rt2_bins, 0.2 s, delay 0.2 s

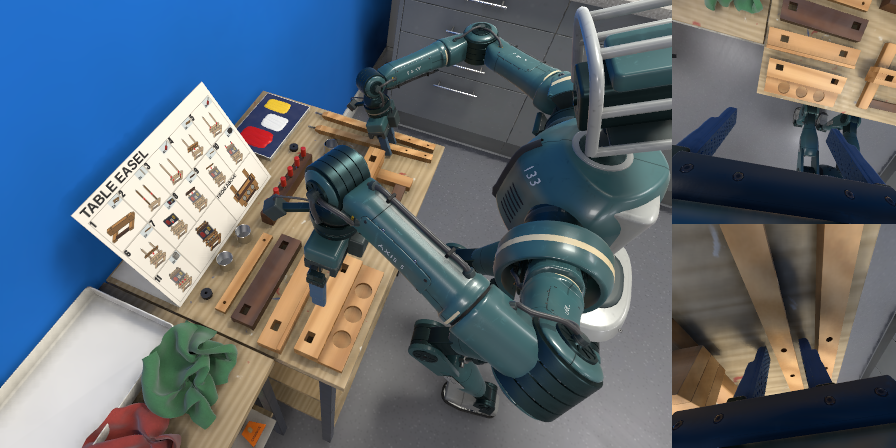R 450 -206 17, -35 -2 -94, 5 -100 0, 37. L 375 374 318, 0 0 -100, 0 -100 0, 110. Base. Camera 248 690 921, 21 -53 -82, -92 -39 1

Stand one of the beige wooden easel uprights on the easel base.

0 128 128 128 128 128 128 255 128 128 128 128 128 128 0 128 128 128
